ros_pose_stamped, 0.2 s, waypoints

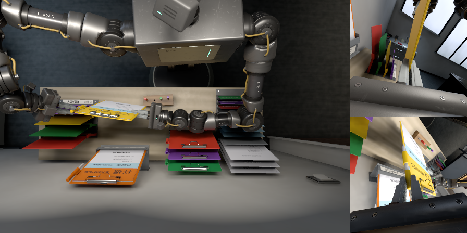R 308 -467 1232, 15 54 -83, -78 58 24, 11. L 327 -247 1106, -20 -98 1, -95 19 26, 3. Base. Camera 391 -56 2106, -4 -1 -100, 6 100 -1
right_pose: {position: {x: 0.3085, y: -0.4670, z: 1.2315}, orientation: {x: -0.398, y: 0.869, z: 0.225, w: 0.188}}
right_gripper: {position: 0.0114}
left_pose: {position: {x: 0.3273, y: -0.2471, z: 1.1060}, orientation: {x: 0.513, y: -0.483, z: 0.373, w: 0.603}}
left_gripper: {position: 0.0033}
base: {forward: 0.0000, left: 0.0000, turn_left: 0.000}

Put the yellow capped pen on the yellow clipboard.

right_pose: {position: {x: 0.3048, y: -0.4651, z: 1.2153}, orientation: {x: -0.398, y: 0.870, z: 0.224, w: 0.187}}
right_gripper: {position: 0.0000}
left_pose: {position: {x: 0.3274, y: -0.2463, z: 1.1068}, orientation: {x: 0.511, y: -0.481, z: 0.375, w: 0.606}}
left_gripper: {position: 0.0005}
